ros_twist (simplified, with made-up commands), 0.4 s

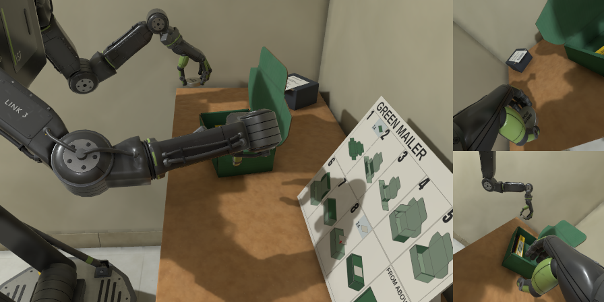R 551 -134 926, -1 37 -93, -3 93 37, 46, tips 15 16 124, 21 77 125, 4 77 125, -13 78 122, -28 79 109. L 477 371 887, 0 0 -100, -100 -8 0, 44, tips 15 -17 124, 21 -74 125, 4 -79 126, -12 -76 122, -27 -73 109. Base. Camera 440 -937 1422, 10 85 -52, 99 -10 2

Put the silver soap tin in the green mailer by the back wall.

right_twist: {linear: {x: 0.000, y: 0.000, z: 0.000}, angular: {x: 0.00, y: 0.00, z: 0.00}}
right_gripper: {position: 0.047}
right_thumb: {thumb_x: 0.000, thumb_y: 0.000, thumb_z: 0.000}
right_index: {index_x: 0.000, index_y: 0.000, index_z: 0.000}
right_middle: {middle_x: 0.000, middle_y: 0.000, middle_z: 0.000}
right_ring: {ring_x: 0.000, ring_y: 0.000, ring_z: 0.000}
right_little: {little_x: 0.000, little_y: 0.000, little_z: 0.000}
left_twist: {linear: {x: 0.070, y: -0.210, z: 0.039}, angular: {x: -0.02, y: -0.01, z: -1.14}}
left_gripper: {position: 0.029}
left_thumb: {thumb_x: 0.003, thumb_y: 0.002, thumb_z: 0.000}
left_index: {index_x: 0.000, index_y: 0.000, index_z: 0.000}
left_middle: {middle_x: 0.000, middle_y: 0.000, middle_z: 0.000}
left_ring: {ring_x: 0.000, ring_y: 0.000, ring_z: 0.000}
left_little: {little_x: 0.000, little_y: 0.000, little_z: 0.000}
cmd_vel: {linear: {x: 0.000, y: 0.000}, angular: {z: 0.000}}
